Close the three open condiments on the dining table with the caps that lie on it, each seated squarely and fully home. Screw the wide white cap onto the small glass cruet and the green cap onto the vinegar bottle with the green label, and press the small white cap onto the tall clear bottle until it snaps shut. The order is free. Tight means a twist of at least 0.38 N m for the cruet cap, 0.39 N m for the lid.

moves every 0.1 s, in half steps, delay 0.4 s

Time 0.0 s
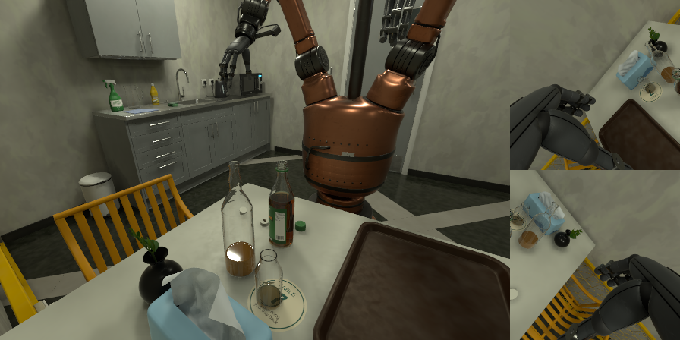C523 R491500435500600500442500419081t513490603i518589604m503590605r489590602e531416517 L569484376500600500558500581080t513510603i518411604m503411605r489410602e645414438

hold
R500504500 L500504500
R500516500e500518500 L500516500e500518500
R500532500e501536502 L500534500e500536500
R501548502e500546500 L501546502e500546500
R500554500e497544495 L500552500e499544498
R500550500e498544496 L500550500e499542498
R500544500e500542500 L500546500e500542500
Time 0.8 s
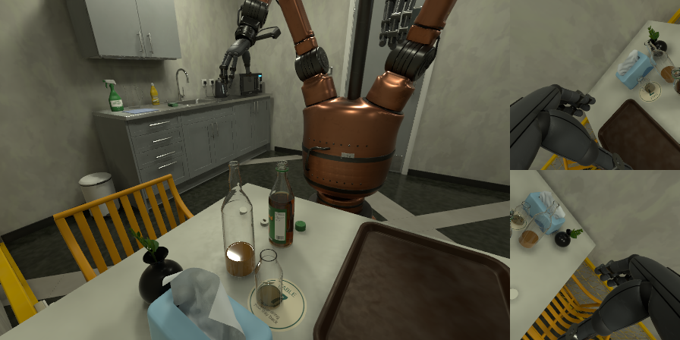C523 R491504435500600500442500419081t513490603i518589604m503590605r489590602e531419517 L569489376500600500558500581080t513510603i518411604m503411605r489410602e645418437

R500538500e501542502 L501538502e501542502
R501540502e500542500 L501540502e501542502
R500538500e501542502 L500536500e501542502
R502524499e503538505 L500524500e504538503
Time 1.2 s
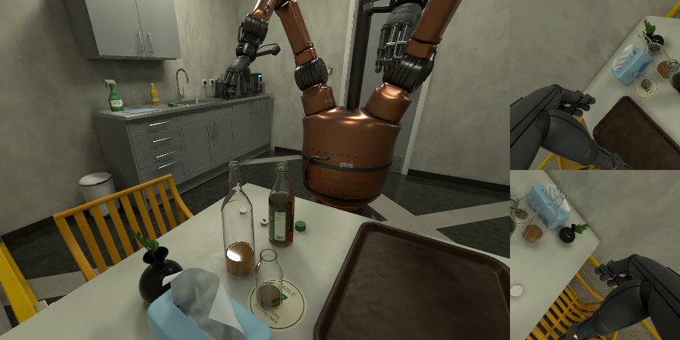C523 R491515435500600500442500419081t513490603i518589604m503590605r489590602e531429516 L569499376500600500558500581080t513510603i518411604m503411605r489410602e644427437

R500508500 L500510500
R501500502
hold
hold
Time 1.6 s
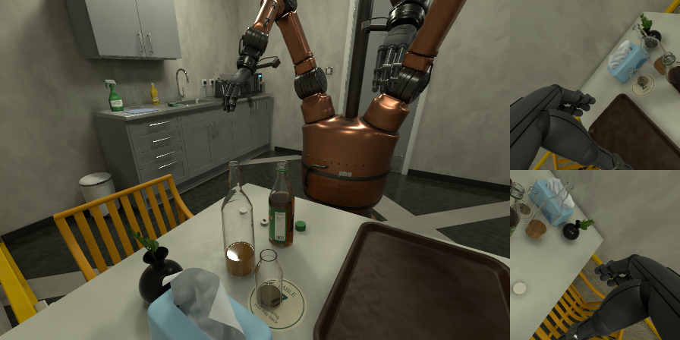C523 R491522435500600500442500418081t513490603i518589604m503590605r489590602e531438517 L569507376500600500558500581080t513510603i518411604m503411605r489410602e645436438

hold
R496504502493504495500 L495514503500494500500t500493501i500508501m500508500r500508500
R494506501485508490500 L488528507500486500500t500489501i500512501m500512500r500512500
R491510500478510485500 L481540508500482500500t500487501i500513501m500512500r500512500
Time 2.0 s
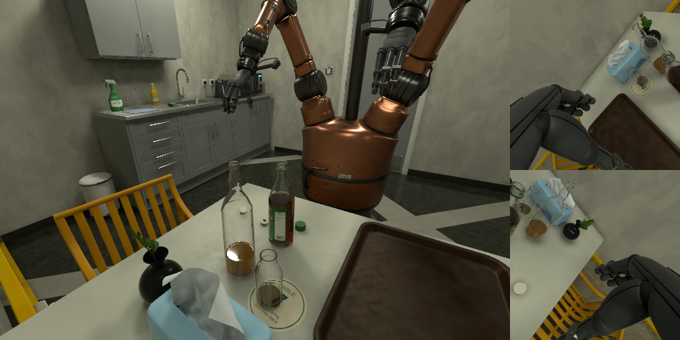C523 R491522435500600500442500419081t513490603i518589604m503590605r489590602e531438517 L569507376500600500558500581080t513510603i518411604m503411605r489410602e645437438

R490512499474512482500 L480548509500478500500t500488500i500510500m500511500r500511500
R488512499473514480500 L480552509500476500500i500503500m500502500r500506500
R491512500477512483500 L482546505500480500500t500496500i500503500m500505500r500505500
R491510500479512486500 L484538504500484500500t500489500i500505500m500504500r500502500
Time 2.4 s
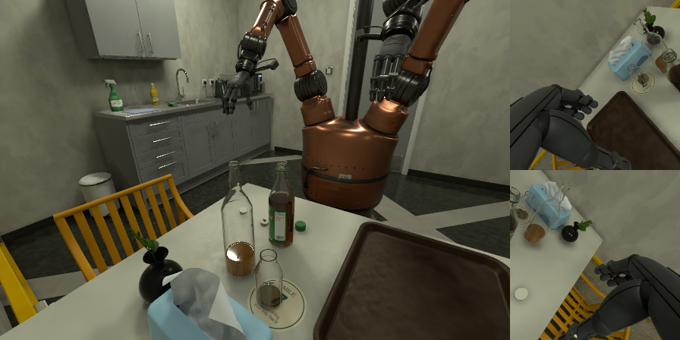C523 R491524434507599490438497421081t513490603i518589604m503590605r489590602e531438518 L567512377500600500551500586065t513500605i518423606m503421605r489421602e642437436

R493510499483510489500 L487532505500484500500t500499500i500500499m500501500
R494508501484508488500 L489528506500486500500i500500499m500501500
R494508501484508488500 L489530506500486500500i500499500
R491508500484508488500 L487530505500486500500t500503500
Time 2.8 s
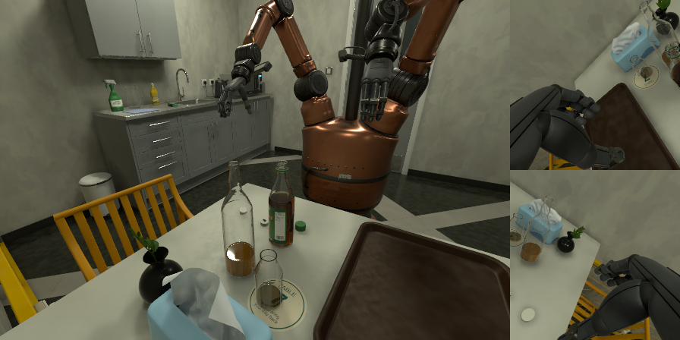C523 R489526434517595472430492429081t513490603i518589604m503590605r489590602e526441520 L563522378500600500538500593050t513491605i518429606m503428605r490428602e633438432

R495508498483508489500 L487530505498486501500
R489518497472514481500 L477552508500476500500t500501500
R479532495456522469500 L462584514500462500500
R470538496447528460500e395638584 L449602519500454500500
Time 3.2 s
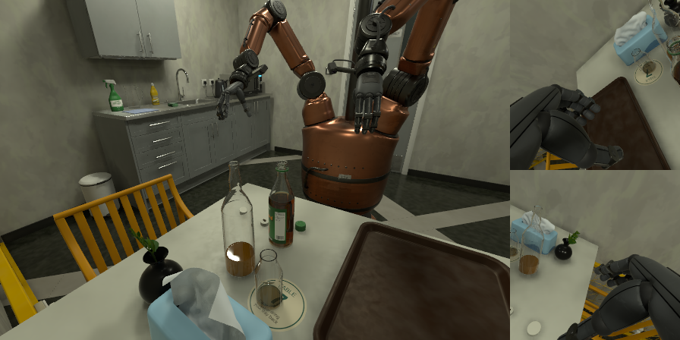C523 R487528433523589461426490434081t513490603i518589604m503590605r489590602e520445526 L560529379500600501528499596050t513492605i518429605m503429605r490428602e627440430

R470538496444530460500e406664582 L450604520500452500500
R478536493446528463500 L456604519500452500500
R485532492451524467500 L456604519498452501500
R486526496463520474500 L455606517500450500500
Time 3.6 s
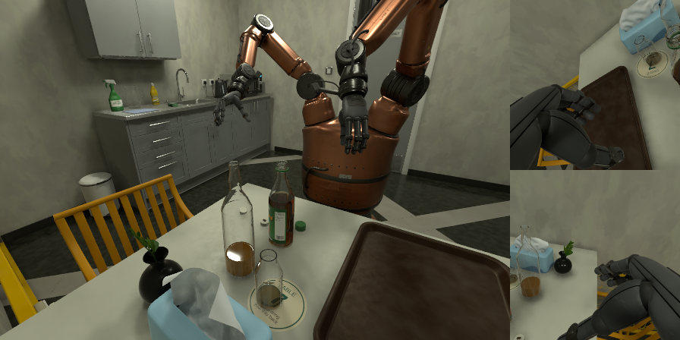C523 R484533431531568434415490449081t513490603i518589604m503590605r489590602e503464538 L553545382500600501503499600051t513492605i518429605m503429605r490428602e608446426

R490520499474514482500 L452608517500450500500
R496510497485508490500 L457602514500454500500
L461592516500460500500
L469572514501468502500
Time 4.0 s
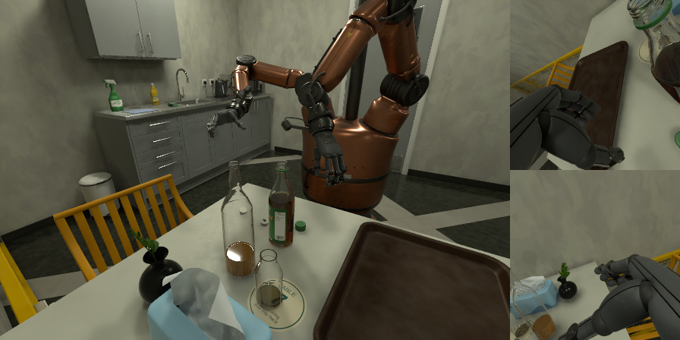C523 R479538430529533410405497468081t513490603i518589604m503590605r489590602e492497550 L543567386500600500467500595051t513493605i518429605m503429605r490428602e584463424

R503500501 L477550508499478503500
L488526502498488501500
hold
hold
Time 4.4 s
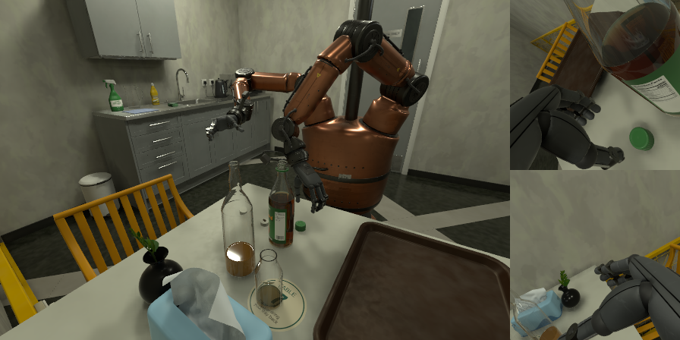C523 R479539429527526407404500472081t513490603i518589604m503590605r489590602e491504551 L534587389500600501440500580051t513493605i518429605m503429605r490428602e570484424

hold
hold
L499508498
L501520497
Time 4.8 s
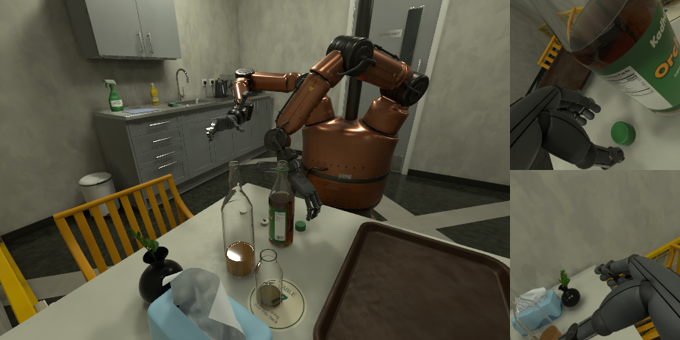C523 R479540429527526407404500472081t513490603i518589604m503590605r489590602e491504551 L533590389500600500436500577051t513493605i518429605m503429605r490428602e568488424

L502532495
L503538496
L501538497
L499530498
L499518498
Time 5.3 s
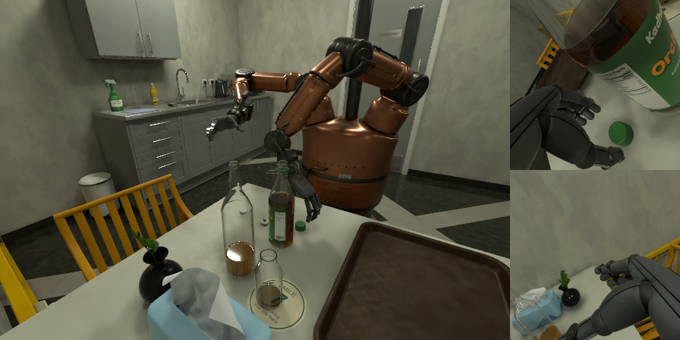C523 R479540429527526407404500472081t513490603i518589604m503590605r489590602e491504551 L533593389500600500436500577051t513493605i518429605m503429605r490428602e567492424

L499510498
hold
hold
hold
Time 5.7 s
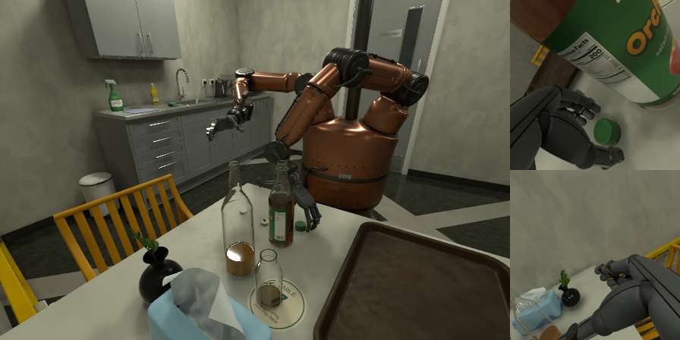C523 R479540429527526407404500472081t513490603i518589604m503590605r489590602e491504551 L533601388500600500436500577051t513493605i518429605m503429605r490428602e565497424

Lt500495500i500505500m500505500r500505500
hold
Li500505500m500505500r500505500
Lt500496500i500505500m500505500r500505500
Lt500496500i500505500m500505500r500505500
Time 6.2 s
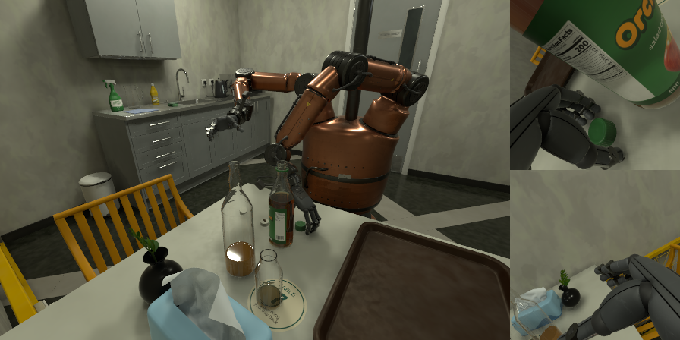C523 R479540429527526407404500472081t513490603i518589604m503590605r489590602e491504551 L533601388500600500436500577051t513492605i518429605m503429605r490428602e565498424

Lt500496500i500505500m500505500r500505500
Lt500496500i500506500m500505500r500505500
Lt500496500i500506500m500505500r500505500
Lt500495500i500506500m500505500r500505500
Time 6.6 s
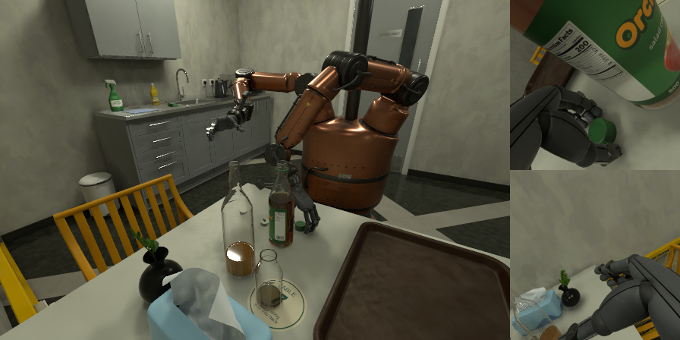C523 R479540429527526407404500472081t513490603i518589604m503590605r489590602e491504551 L533601388500600500436500577038t513487605i518436605m504436605r490435602e565498424

Lt500495500i500506500m500505500r500505500
Lt500498500i500501500m500501500r500507500
Lt500493499i500503499m500502499
Lt501487497i500506498m500503498
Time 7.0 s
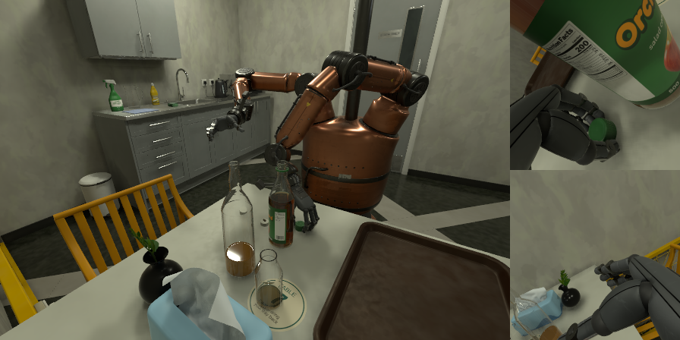C523 R479540429527526407404500472081t513490603i518589604m503590605r489590602e491504551 L533601388500600500436500577028t513483605i518443606m504441606r490441602e565498424

Lt501484496i500508497m500504498
Lm500505498
Lt501485496i499510497m500507498r500502500
R502504499 Lt500488497i499509498
